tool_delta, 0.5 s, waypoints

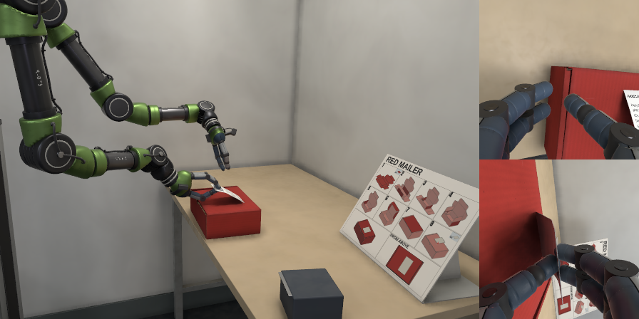R -73 420 1315, 94 18 28, 17 -98 5, 0, tips 0 -8 145, 12 4 146, -12 4 146. L -44 393 1520, 32 92 -21, 29 -31 -91, 11, tips 0 13 149, 12 -15 150, -12 -15 150. Base. Camera 553, 0 24 97, 100 -2 0

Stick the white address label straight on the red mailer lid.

R499491497515500500501t500506498i500492496m500492496 L493586495507494503615t500562497i500441496m500441497 B500500500
